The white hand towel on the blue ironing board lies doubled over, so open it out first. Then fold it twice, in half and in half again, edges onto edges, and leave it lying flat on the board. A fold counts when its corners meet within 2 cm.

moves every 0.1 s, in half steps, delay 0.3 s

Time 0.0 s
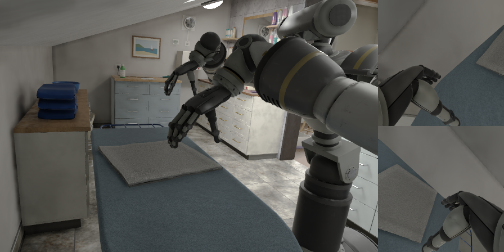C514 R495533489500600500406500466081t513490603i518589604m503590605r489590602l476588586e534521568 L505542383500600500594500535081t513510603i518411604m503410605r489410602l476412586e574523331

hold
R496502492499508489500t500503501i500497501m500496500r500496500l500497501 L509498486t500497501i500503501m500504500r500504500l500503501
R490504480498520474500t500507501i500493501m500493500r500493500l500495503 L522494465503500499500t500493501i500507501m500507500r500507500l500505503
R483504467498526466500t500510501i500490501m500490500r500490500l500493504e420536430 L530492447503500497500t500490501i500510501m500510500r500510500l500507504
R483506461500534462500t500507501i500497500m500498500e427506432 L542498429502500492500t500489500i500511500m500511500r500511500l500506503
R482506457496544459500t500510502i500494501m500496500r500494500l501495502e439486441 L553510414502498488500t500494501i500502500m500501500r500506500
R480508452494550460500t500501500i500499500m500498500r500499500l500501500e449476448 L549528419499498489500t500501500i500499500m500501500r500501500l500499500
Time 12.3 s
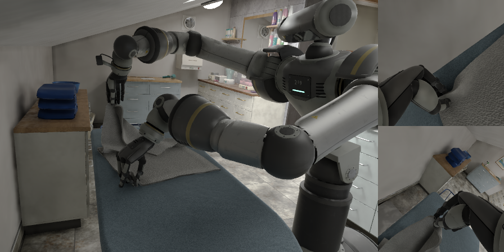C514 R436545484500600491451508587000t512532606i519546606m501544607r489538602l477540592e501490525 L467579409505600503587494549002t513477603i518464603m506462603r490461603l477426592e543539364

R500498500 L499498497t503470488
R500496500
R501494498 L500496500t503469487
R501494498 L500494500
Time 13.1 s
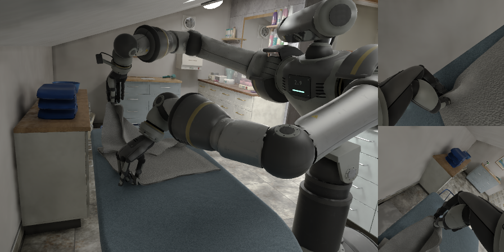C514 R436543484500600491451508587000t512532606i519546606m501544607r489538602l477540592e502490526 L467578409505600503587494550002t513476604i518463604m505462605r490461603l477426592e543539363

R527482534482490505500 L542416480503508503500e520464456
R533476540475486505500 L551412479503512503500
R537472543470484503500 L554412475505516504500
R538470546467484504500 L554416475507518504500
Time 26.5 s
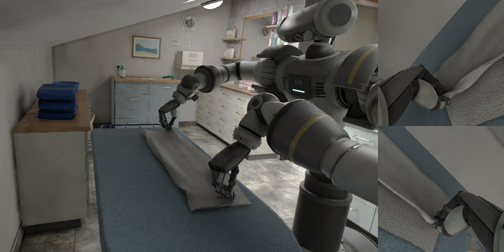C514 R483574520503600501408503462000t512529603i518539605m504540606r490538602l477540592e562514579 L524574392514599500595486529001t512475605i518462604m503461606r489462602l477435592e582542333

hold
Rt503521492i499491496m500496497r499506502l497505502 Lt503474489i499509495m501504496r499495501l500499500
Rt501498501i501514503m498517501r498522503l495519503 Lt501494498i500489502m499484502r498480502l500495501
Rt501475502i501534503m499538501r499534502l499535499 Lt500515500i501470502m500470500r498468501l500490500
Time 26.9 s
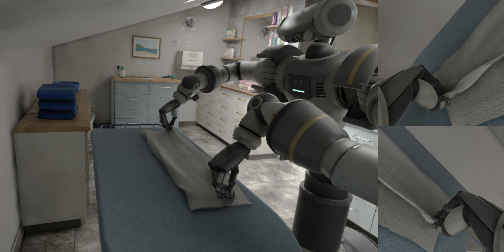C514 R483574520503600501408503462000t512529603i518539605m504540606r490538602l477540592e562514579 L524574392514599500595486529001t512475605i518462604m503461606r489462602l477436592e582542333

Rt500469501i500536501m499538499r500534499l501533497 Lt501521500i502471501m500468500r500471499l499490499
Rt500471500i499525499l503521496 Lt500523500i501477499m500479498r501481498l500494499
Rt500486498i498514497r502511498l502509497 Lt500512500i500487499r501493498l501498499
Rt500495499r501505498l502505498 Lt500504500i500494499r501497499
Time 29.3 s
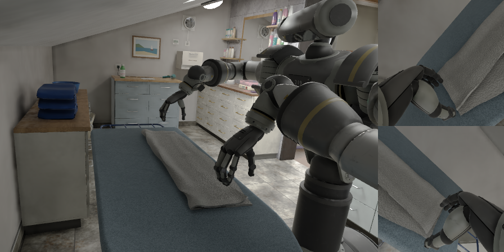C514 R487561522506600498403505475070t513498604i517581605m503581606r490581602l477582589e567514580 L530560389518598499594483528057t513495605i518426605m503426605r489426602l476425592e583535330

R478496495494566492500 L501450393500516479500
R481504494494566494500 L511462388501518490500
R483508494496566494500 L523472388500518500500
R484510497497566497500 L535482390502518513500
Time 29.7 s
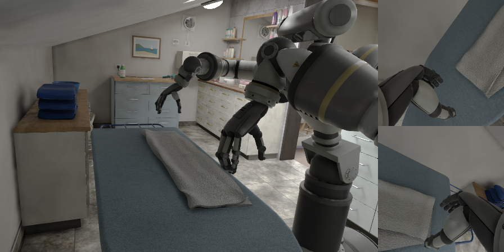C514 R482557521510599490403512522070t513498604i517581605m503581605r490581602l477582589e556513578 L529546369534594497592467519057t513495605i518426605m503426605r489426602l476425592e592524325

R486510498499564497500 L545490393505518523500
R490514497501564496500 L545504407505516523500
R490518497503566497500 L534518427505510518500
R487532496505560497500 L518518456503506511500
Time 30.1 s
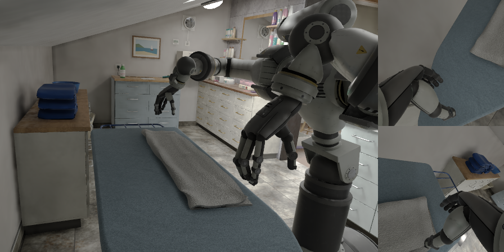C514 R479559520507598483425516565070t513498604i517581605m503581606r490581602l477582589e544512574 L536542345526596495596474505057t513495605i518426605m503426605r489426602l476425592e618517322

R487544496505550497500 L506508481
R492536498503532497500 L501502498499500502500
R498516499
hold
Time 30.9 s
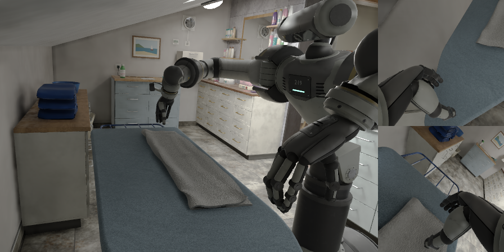C514 R476567519502599485466515593070t513498604i517581605m503581606r490581602l477582589e531513566 L541544334517599496599483500057t513495605i518426605m503426605r489426602l476425592e633510325

R511498472498492499500t500494500i500504501m500505500r500506500l500504498e491492495
R519496447494486498500t500492499i500506500m500508500r500508500l500506497
R527496429494482498500i500505499r500507500
R533498416498480499500i500504499
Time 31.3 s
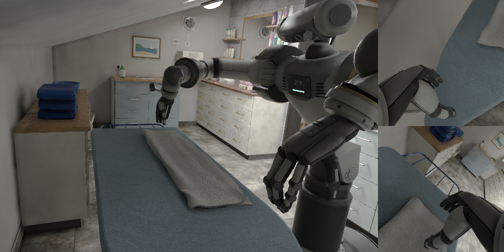C514 R477568516503599484464516592075t512496604i517583605m503583606r490583602l477583588e530512566 L541544334517599496599483500057t513495605i518426605m503426605r489426602l476425592e633510325

R536496409502482501500
R536498407504484501500
R536500407506486502500e433494428
R537500405510490503500e427488414
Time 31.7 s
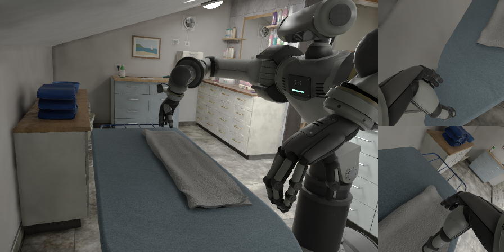C514 R484567499505598483451517586081t512490603i517588605m503589606r490590602l477588586e522512559 L541544334517599496599483500057t513495605i518426605m503426605r489426602l476425592e633510325

R538500403511492506500e425474394
R538504403513494506500e430458379
R536508407513494506500e442448366
R535514410511494504500e457448360
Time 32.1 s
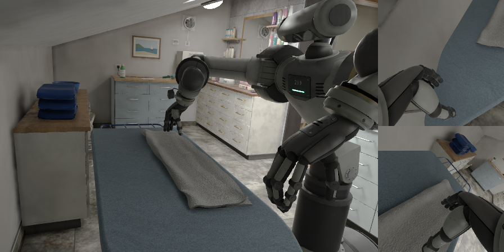C514 R492567478504599490444510582081t512490603i517589604m503589606r490590602l477588586e506509541 L541544334517599496599483500057t513495605i518426605m503426605r489426602l476425592e633510325

R533524418510496503500e471458367
R526532431508498502500e485472382
R518530451504498501500e494484414
R511526472e497500451
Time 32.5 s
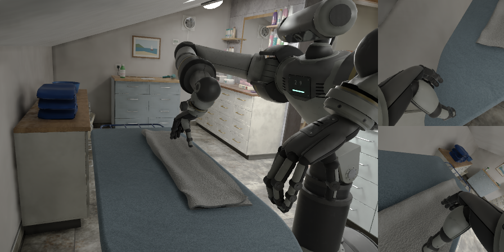C514 R499570459500600499441500580081t512490603i517589604m503589606r490590602l477588586e496499511 L541544334517599496599483500057t513495605i518426605m503426605r489426602l476425592e633510325

R504524489
R501522496500500500500
R500514500
R504508501
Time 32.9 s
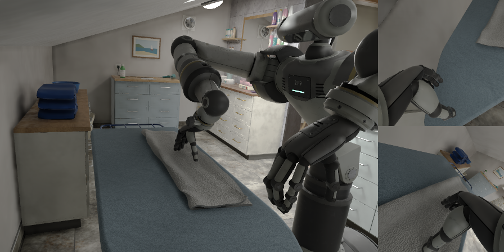C514 R502576452499600501440498580081t512490603i517589604m503589606r490590602l477588586e494498498 L540545334517599496599483500057t513495605i518426605m503426605r489426602l476425592e633510325

R511504504
R518502508t500499500
R524502510
R526504510 L500500500
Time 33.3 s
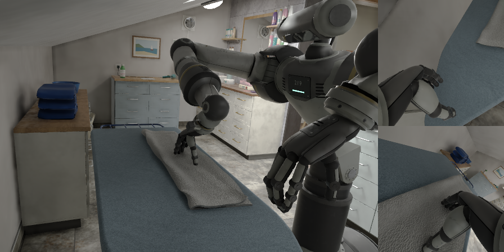C514 R502578452499600501440498580081t514490603i517589604m504590605r490590602l477588586e494499497 L541544334517599496599483500057t513495605i518426605m503426605r489426602l476425592e633510325

R527504509t498500500
R527502509
R526502510t497500500
R522502509t496500500
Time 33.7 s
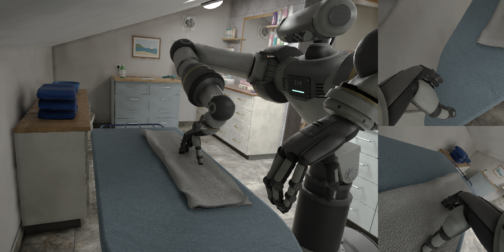C514 R507578453499600501440498580081t515489603i517589604m504591605r490590602l477588586e494500497 L540544334517599496599483500057t513495605i518426605m503426605r489426602l476425592e633510325

R513502506m499498500
Rt499500500
Rt501500500i501500500
Rm498498500
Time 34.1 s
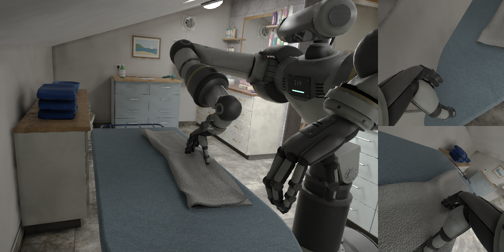C514 R511578455499600502440498580081t511489603i517589604m504591605r490590602l477588586e494501497 L540545334517599496599483500057t513495605i518426605m503426605r489426602l476425592e633510325

R502500501t501502501i500498501m499496501r500497500l500498501 L498500508503502499500t500498500i500504500m500502500r500503500l501502500
R502492501t501505501i500495501m499494500r500495500l500497502 L491504527508510496500t500495500i500506500m500505500r500505500l501505500
R500484500t501508501 L484508550511518493500i500506500r500505500l500504500
R497482503t500505501i500495500m500495500r500496500e504474508 L480512569513522494500t500496500i500506500m500505500r500505500l500504500
R489476513499502497500i500496500m500495501r500496500l500497502e510456516 L478518583512522495500t500496500m500505500r500505500l500504500
R478454529497504495500m500496500r500496500e516442549 L476524587511522499500t500496500
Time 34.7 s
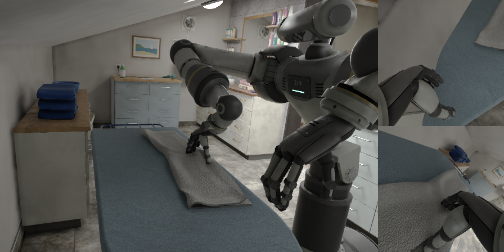C514 R512577455499600502440498580081t512492604i518585605m503587605r490587602l477586587e494500497 L539545338519598499598481494050t513493605i518431605m503429605r489430602l477429592e628513324

R466438546497510491500 L476530589508522502500t500499500i500500501m501500500
R451440566495514488500m500499500 L478536589504518508500t500494499i500504500m500501500e458524499
R440452582494518486500t501500500i500499500 L480540588501516511500t500499500i500501500
R435466592492520487500t501511502i500493501m500497500 L481542586500514515500t500496500i500502500m500502500
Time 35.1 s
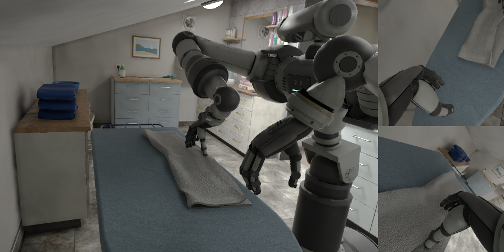C514 R508569459501600500442501581072t512497605i518581605m503581605r490582602l476582589e497489508 L534549356521598503595480476041t513488605i518435605m503434605r489435602l477433592e618519322

R435480597491520489500t500501500i499500500m500501500 L479548584499510516500t500501500i500498500m500501500
R438492600492518493500t500502500i500499500m500499500 L481550580498508518500
R442498601494518498500t500506500i500497500m500498500 L482550576499508516500t500501500
R448506603495518503500t500512501i500494501m500496500 L484550568498506512500
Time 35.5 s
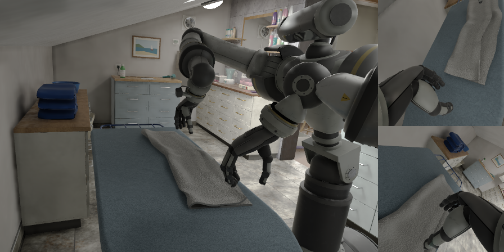C514 R496560478511599493454511588065t513501606i518577606m503579605r490581602l476582589e507490537 L530559375513599502593489465037t513485604i518437605m503435605r489435602l477433592e609527323

R452514604496516507500t500497499i500503500m500501500 L484548556499504508500
R455522601499514510500m500503500 L487540540
R460528592500510513500 L492532525499502502500
R468534574499506510500 L496526511
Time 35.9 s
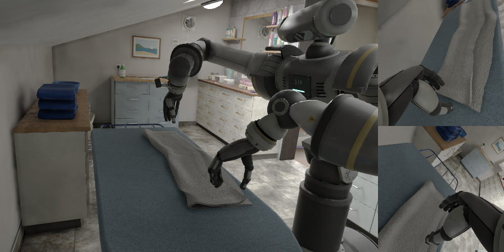C514 R484560500511598487467516593056t513508606i518574606m503577605r490581602l476582589e520498556 L526570391502600500592498460038t513486604i518435605m503436605r489435602l477433592e600538327

R478532554500504506500 L499522504
R488518525 L500514500
L503508499
L509504499
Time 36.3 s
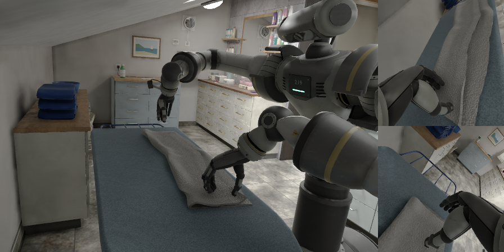C514 R476566518503599485472515595069t513499605i518580606m503580605r490581602l476582589e529505565 L524576396501600500591499459038t513486604i518435605m503436605r489435602l477433592e598542329

L515502499
L520502498
L520502498i500501500
L518502497
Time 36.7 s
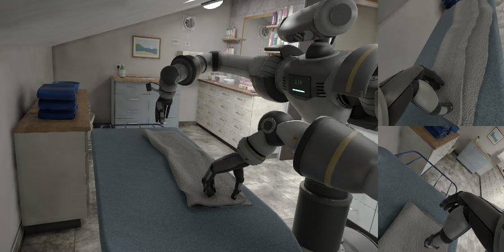C514 R475568520502599485472515595070t513498605i518580606m503580605r490581602l476582589e529506565 L525578396500600500591500459038t512485604i518435605m503435605r489435602l477433592e600542328

L515502499t500502500
Li500502500
L504502499t500503500
hold
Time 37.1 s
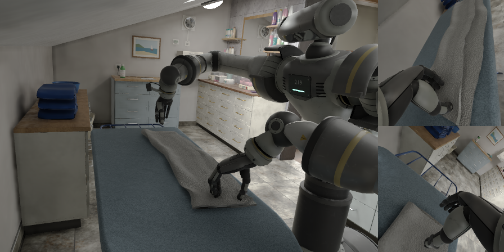C514 R475568520502599485472515595070t513498605i518580606m503580605r490581602l476582589e529506565 L529578396500600500591500459038t513485604i518434605m503435605r489435602l477433592e603541327

Lt500503501
R502504501t500502500i500499500m500497500r500498500 L502500501i500502500
R502522501t500504500i500497500m500495500r500495500l500498501 L502492501m500501500e497490495
R503538499501500498500t500504500m500495500 L501486498
R501542498501500496500t500504500i500497500m500495500r500495500l500497501 L500482494
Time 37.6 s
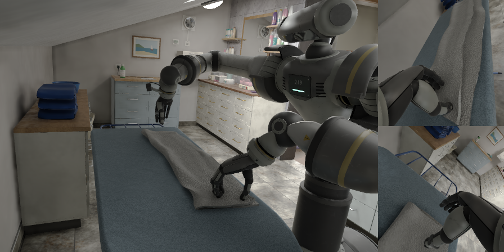C514 R475568520502599485472515595070t513498605i518580606m503580605r490581602l476582589e529506565 L529578396500600500591500459039t512486604i518435605m503435605r489435602l477433592e603541327

R501540498t500504500i500497500m500495500r500495500l500496502 L499472489501500498500t500499499i500499500
R503530499t500504500i500497500m500495500r500495500 L499454479502500494500
R501518498t500504500i500497500m500495500r500495500l500496501 L497438463502500492500
R501508496t500504500i500497500m500495500r500495500l501494501 L496432448504498489500
